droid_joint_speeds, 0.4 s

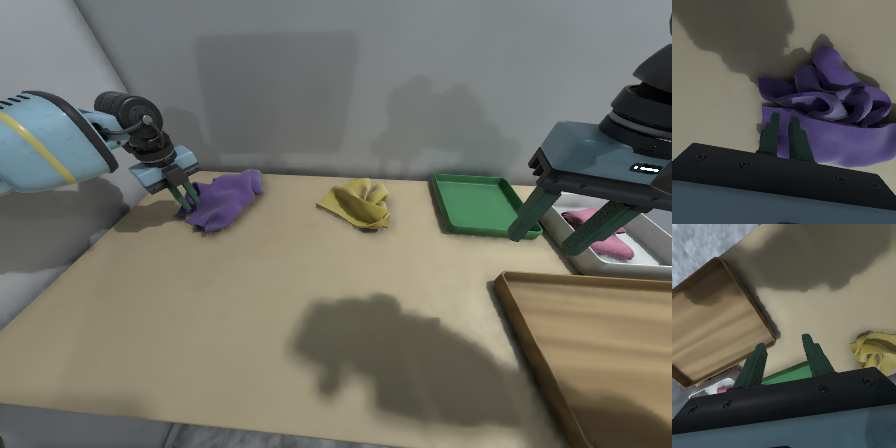R joints 146 55 -83 120 -66 105 -93, 417 -245 201, 0 1 -100, 32 95 1, 49. L joints 129 46 -94 69 -87 86 -104, 645 372 48, 6 -2 -100, 79 -61 6, 14. Torso joints 282. Base. Head 2 46. Camera 232 2 404, 70 2 -72, 3 -100 0

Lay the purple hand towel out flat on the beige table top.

[0.00, 0.00, 0.00, 0.00, 0.00, 0.00, 0.00, 0.55, -0.01, -0.01, 0.02, 0.01, 0.00, 0.06, -0.60, 0.81, 0.000, 0.000, 0.000, 0.000, 0.00, 0.00]
